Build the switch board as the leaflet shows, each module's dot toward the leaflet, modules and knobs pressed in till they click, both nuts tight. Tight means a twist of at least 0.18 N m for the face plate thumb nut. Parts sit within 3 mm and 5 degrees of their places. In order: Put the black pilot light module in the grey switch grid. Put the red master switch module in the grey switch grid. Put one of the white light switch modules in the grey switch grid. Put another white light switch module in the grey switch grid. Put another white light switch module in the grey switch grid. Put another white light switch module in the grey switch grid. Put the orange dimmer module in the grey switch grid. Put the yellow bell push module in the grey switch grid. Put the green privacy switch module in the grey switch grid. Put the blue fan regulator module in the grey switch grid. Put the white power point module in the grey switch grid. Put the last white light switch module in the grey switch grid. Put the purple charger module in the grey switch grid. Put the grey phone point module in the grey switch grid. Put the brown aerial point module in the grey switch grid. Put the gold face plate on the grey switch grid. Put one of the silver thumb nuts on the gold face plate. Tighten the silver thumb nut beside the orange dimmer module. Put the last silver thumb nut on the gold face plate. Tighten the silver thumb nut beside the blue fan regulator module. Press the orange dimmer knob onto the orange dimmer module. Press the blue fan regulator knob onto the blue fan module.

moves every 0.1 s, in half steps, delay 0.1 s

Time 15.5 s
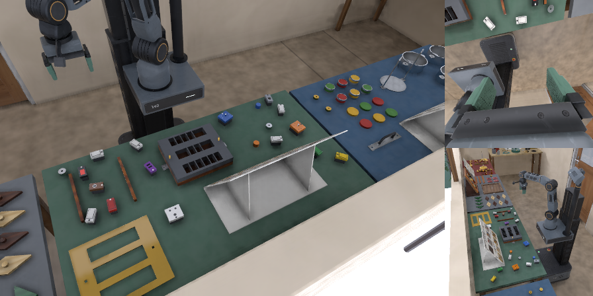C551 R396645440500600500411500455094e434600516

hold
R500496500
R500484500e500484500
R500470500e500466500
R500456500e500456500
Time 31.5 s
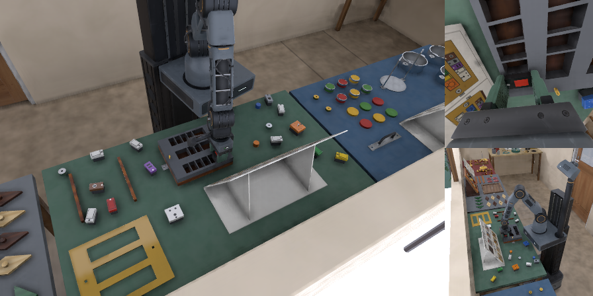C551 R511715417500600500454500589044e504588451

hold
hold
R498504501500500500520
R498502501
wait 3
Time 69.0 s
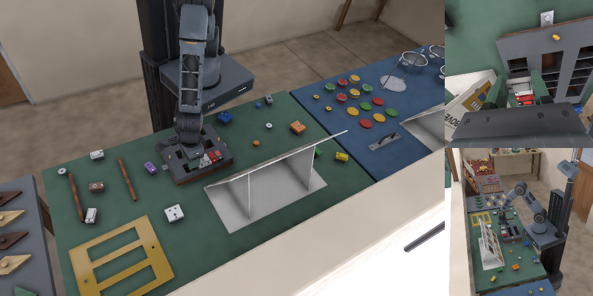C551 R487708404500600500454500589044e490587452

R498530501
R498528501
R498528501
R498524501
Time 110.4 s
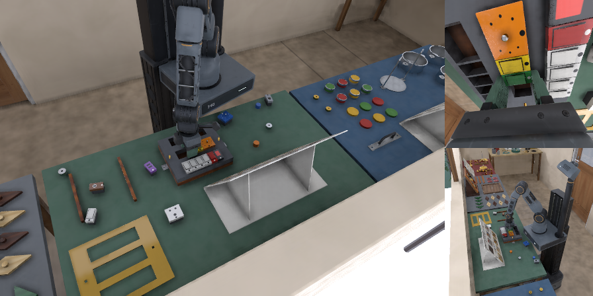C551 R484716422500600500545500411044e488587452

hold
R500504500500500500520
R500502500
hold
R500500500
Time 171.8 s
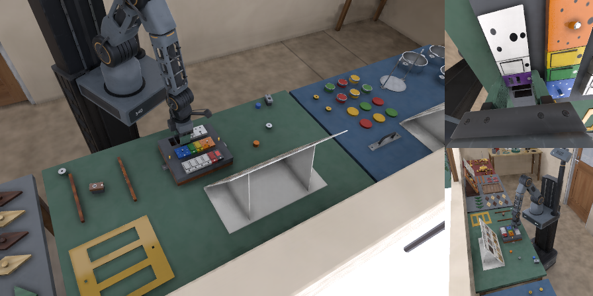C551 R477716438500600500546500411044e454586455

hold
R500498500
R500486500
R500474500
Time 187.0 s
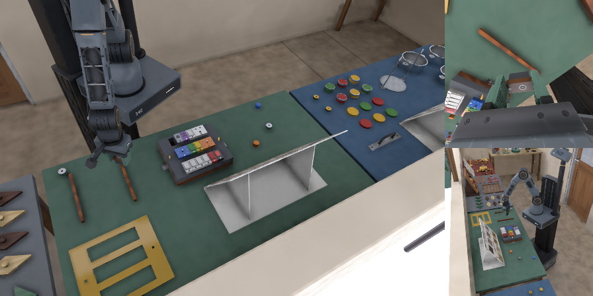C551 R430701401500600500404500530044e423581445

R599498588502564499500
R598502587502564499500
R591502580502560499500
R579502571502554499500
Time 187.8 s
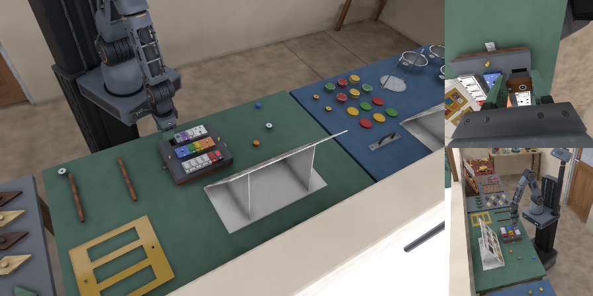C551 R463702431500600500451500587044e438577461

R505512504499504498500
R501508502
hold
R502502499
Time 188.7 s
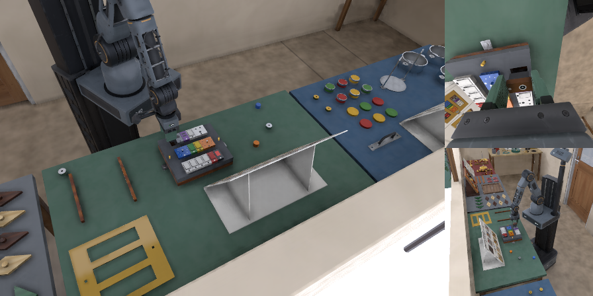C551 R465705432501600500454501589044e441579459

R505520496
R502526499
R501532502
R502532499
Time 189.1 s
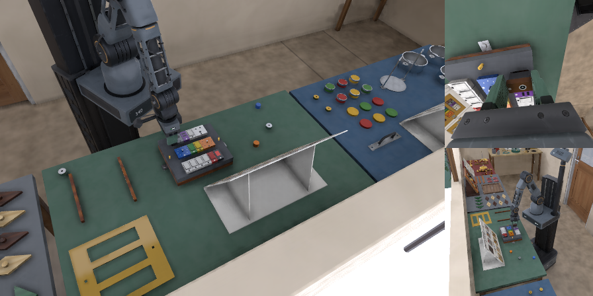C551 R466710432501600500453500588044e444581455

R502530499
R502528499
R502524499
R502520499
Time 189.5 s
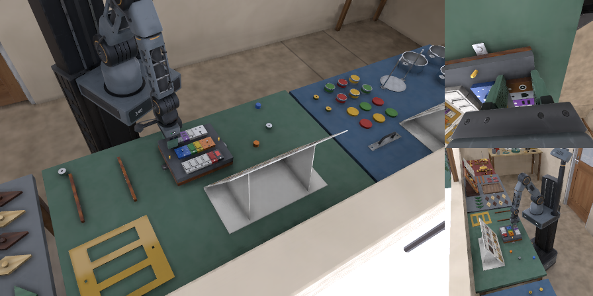C551 R466716432501600500453500588044e448585451

R502512499
R502508499
R502506499
hold
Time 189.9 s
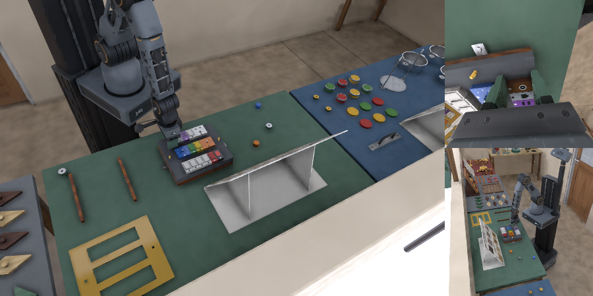C551 R466716432501600500453500588044e448585451

hold
R500504497500500500520
hold
R500502497
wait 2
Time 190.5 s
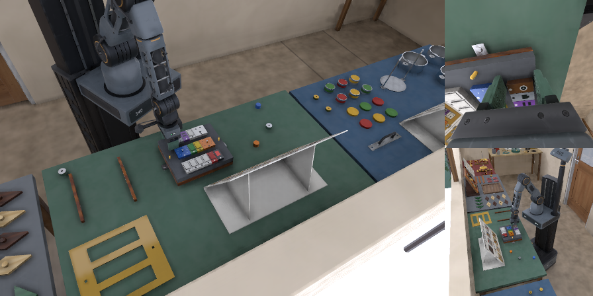C551 R466716431501600500453500588057e448585450

R500496500
R500486500
R499472498
R497464490500494500500
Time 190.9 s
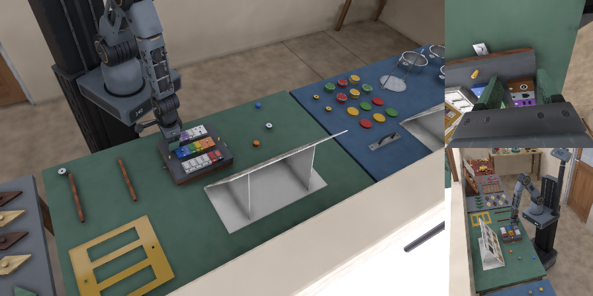C551 R466715431501600500453500588064e448584451

R497462472500488500500
R498474447500476500500
R498488422500464500500
R496498399500452500500
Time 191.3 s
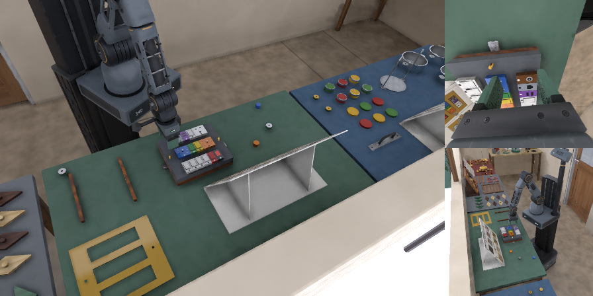C551 R465707425501600500445501583064e442581454

R492498380500444500500
R492500370498440501500
R493500369498438501500
R494500370498438501500
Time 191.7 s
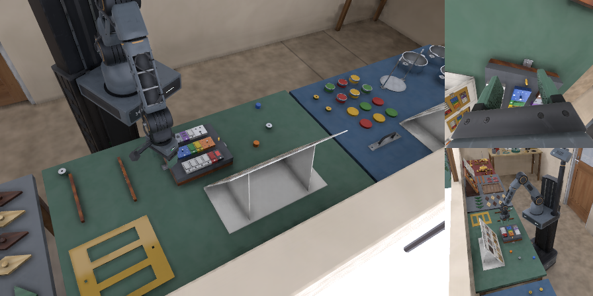C551 R464707401501600501417501556064e441587442

R493500371500438500500
R494500370499438498500
R497500371497438500500
R497500374497440500500
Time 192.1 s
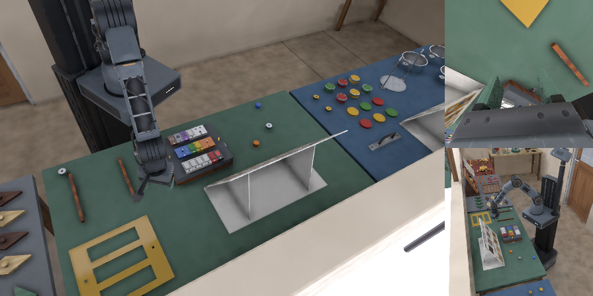C551 R463707374501600501401501513064e440598429

R495502378498440501500
R493506386498446501500
R493516399497454500500
R497534421499464498500
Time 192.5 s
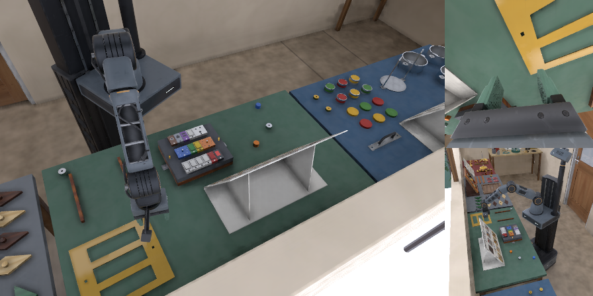C551 R461707348500600501404501471064e440614417

R500550443499474498500
R502554469498484501500
R501546487
R502532496497498500500
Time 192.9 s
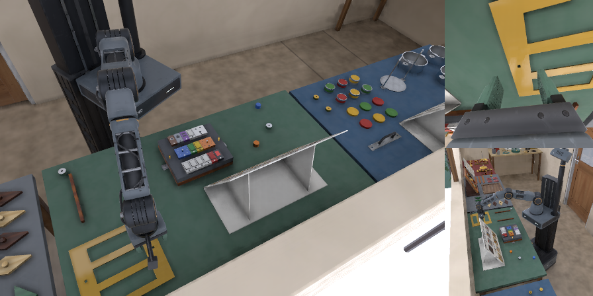C551 R461716335500600501413501452064e439634410

R502520499
R500510500
hold
hold
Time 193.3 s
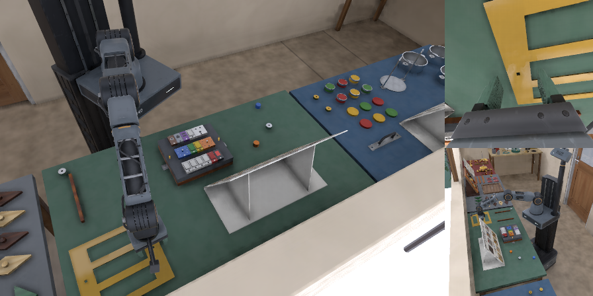C551 R461721334501600500413501451064e439637409

R500512503
R498526504
R500532503
R501530502
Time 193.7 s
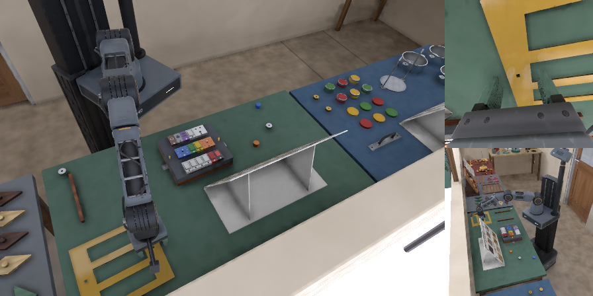C551 R461724335501600500413501451064e439638409

R501522502
R501514502
hold
hold
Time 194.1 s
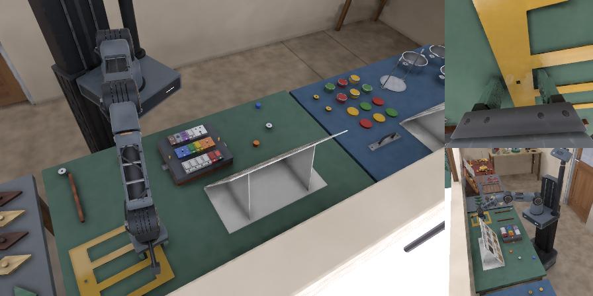C551 R461728335500600500413500451064e440642409

R500506500502500499471
hold
hold
hold
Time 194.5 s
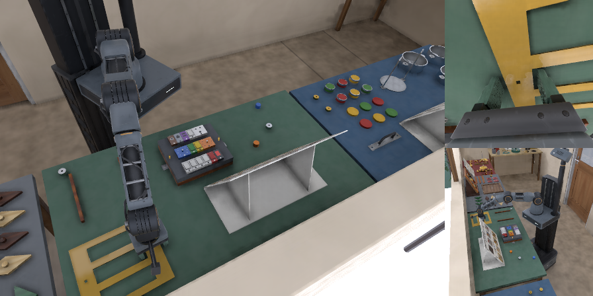C551 R461728335500600500413500451064e440642409

hold
hold
hold
hold
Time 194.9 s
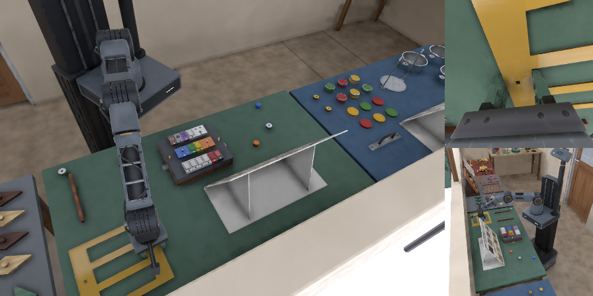C551 R460728335500600500413500451047e440642408

R502498503
R502486506
R506462518
R508436534
R515418561
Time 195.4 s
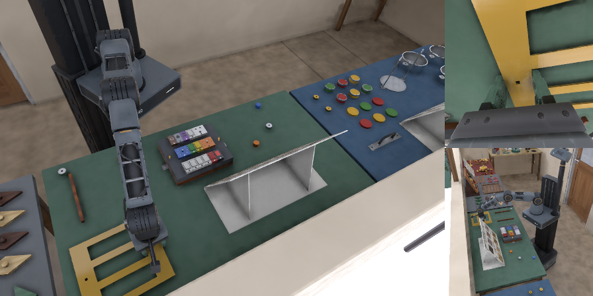C551 R461725337501600501413502451047e440637409

R524414591498502501500
R531416611
R537420622
R541428621
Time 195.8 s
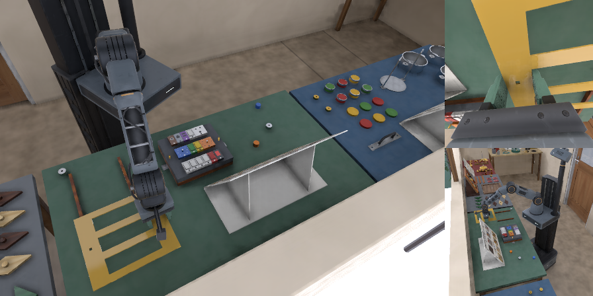C551 R466708354501600500412501452047e441610420

R546440620
R551458617503502500500
R553478613
R555492609501500502500
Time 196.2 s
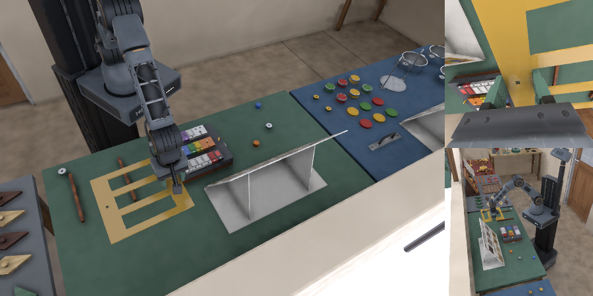C551 R475695380501600500412501453047e443592437

R561498607
R565498606
R565500606501502502500
R567500605
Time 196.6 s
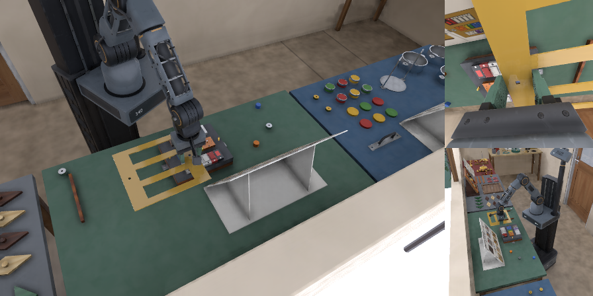C551 R488694402501600500412501453047e448586449

R569498605
R569500598500500500500
R564506584
R554524564
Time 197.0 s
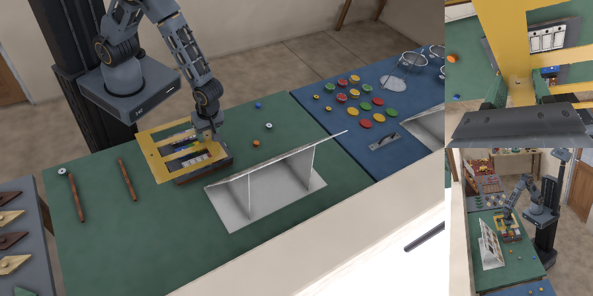C551 R502694424500600500411501454047e453584459

R544544547
R531552532
R517548517
R506536508
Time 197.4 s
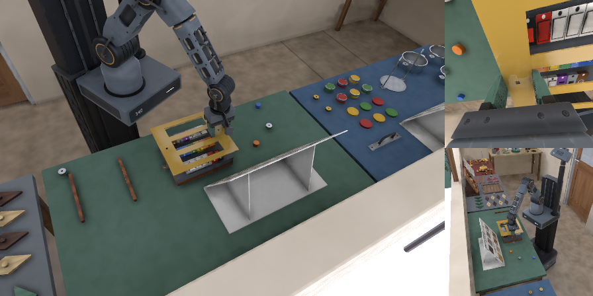C551 R511702435501600501411501454047e462588461

R501524502
R500512500
R500504500
hold
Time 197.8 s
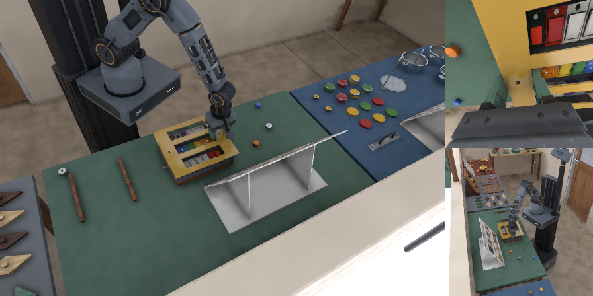C551 R512708436501600501411501454047e465591460

hold
R500500500
R500504500
R498508501
R498510501
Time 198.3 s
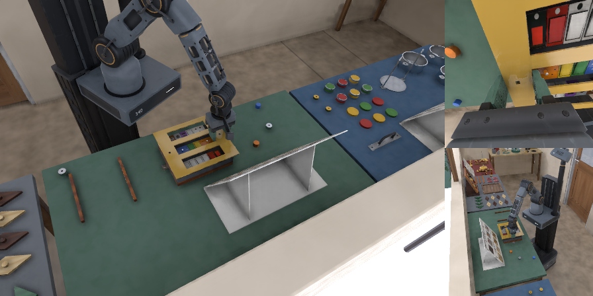C551 R512709436501600501411501454047e466592460

R497510500
R499508498
R498508501
R498510501
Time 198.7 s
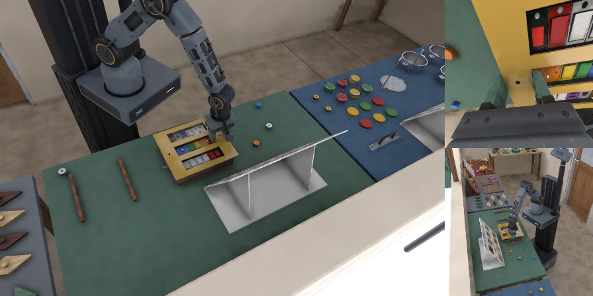C551 R512711436501600501411501454047e467593459

R498510501
R499508498
R499508498
R498508501
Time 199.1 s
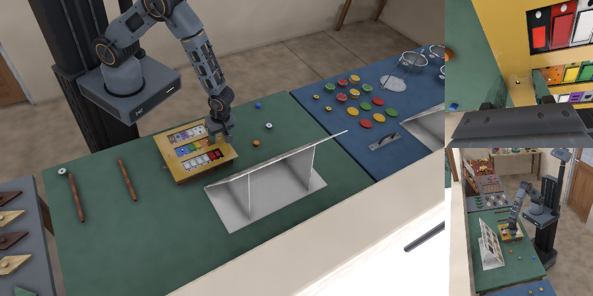C551 R511713437501600501411501454047e468594459

R498510501
hold
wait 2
R498506501
R498504501500500497500
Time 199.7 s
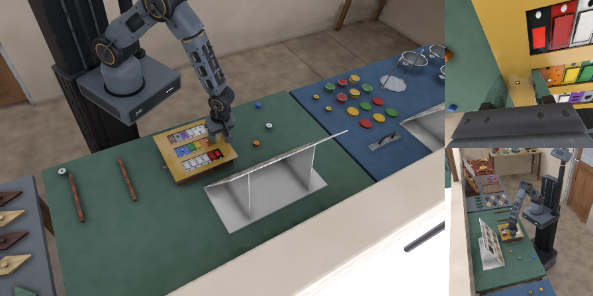C551 R511714437500600500411500454047e468594458

R498504501502500496500
hold
R498506501500502500500
hold
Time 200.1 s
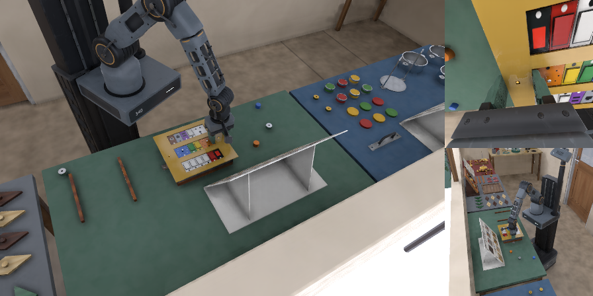C551 R511713437502600501411502454047e468594458

R498504501502502499500
R498504501502500496500
R498504501504500495500
R498504501504500495500
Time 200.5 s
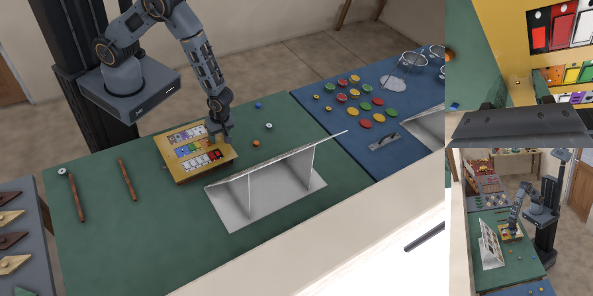C551 R511713436503600501411503454047e467594458

R498504501502500496500
R501504502502500496500
hold
hold
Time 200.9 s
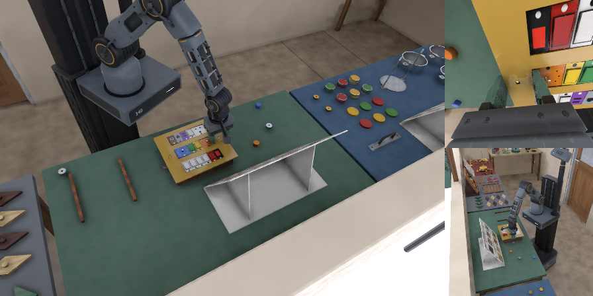C551 R511713436506600503411507454047e467593458

R501506502502500499500
hold
hold
R501506502502500499514
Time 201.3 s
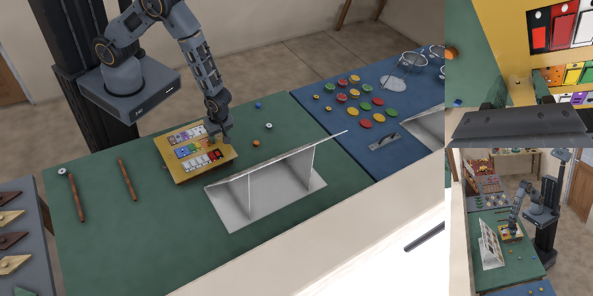C551 R511713436506600503411507454047e467593458

R501504502500500497509
hold
R498504501502500499500
hold
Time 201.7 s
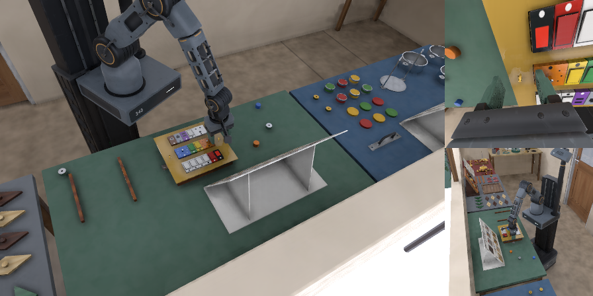C551 R512713437507600503412507454056e467593458

hold
R497498500498500501500
R497492500498500504500
R498484501498500504500
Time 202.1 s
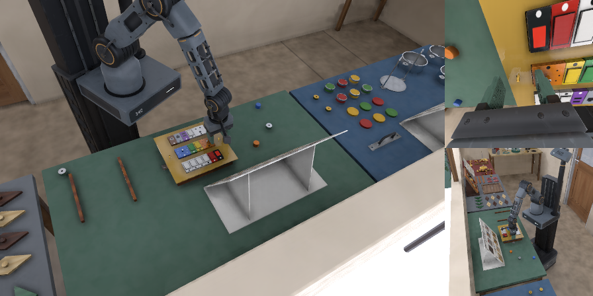C551 R511713437506600503411507454056e466593458

R498480501498500507500
R499482498498500507500
R502486499498500504500
R500492500498500504500
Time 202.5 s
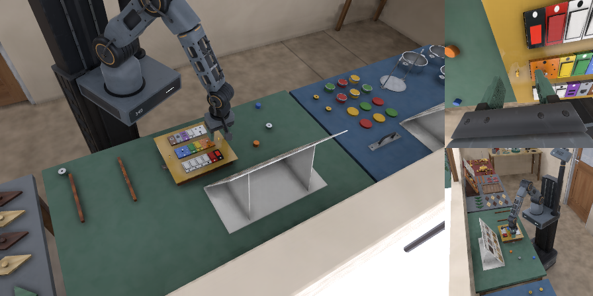C551 R511709437502600501411502454056e465591459

R498494501
hold
hold
hold
R501488502500498500490
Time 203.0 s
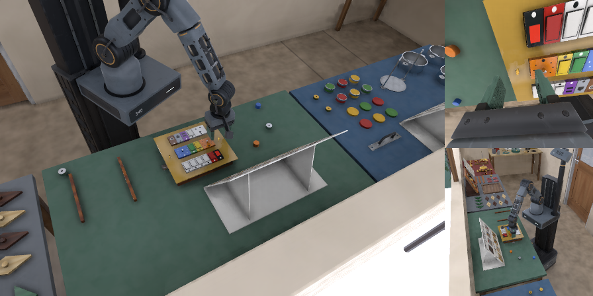C551 R511708437500600501411501454056e465591460

R508478504500492500500
R524478512500478500500
R545484524500462500500
R572492537500440500500
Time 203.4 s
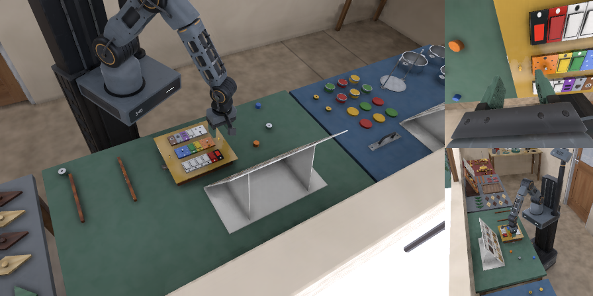C551 R513704438500600500415501447056e464590462

R593498546499422498500
R605500552500410500500
R611500553500404500500
R612498555502402499500
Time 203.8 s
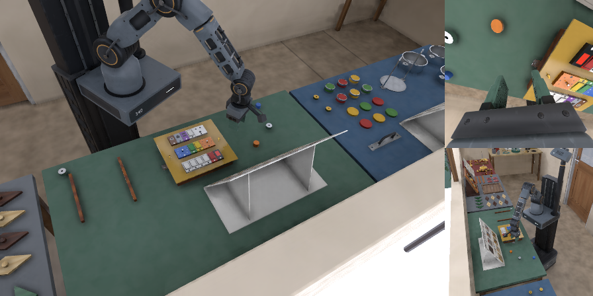C551 R532703447500600500454500411046e473596466

R608502557502402499500
R601512553500412497500
R589526547499424498500
R568544535499442498500
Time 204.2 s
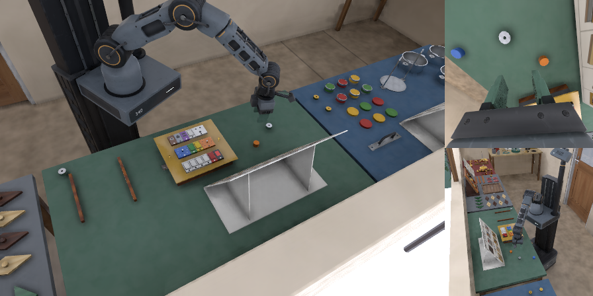C551 R554704459500600501523501403046e484608472

R548558525500458497500
R527556513502476499500
R514548505502490499500
R504534499
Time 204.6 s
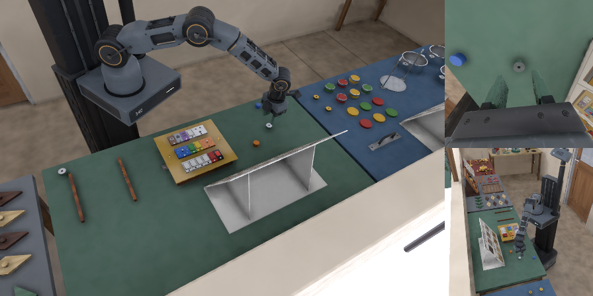C551 R565714465500600500553501416046e492623474

R502520499
R499508498
hold
hold
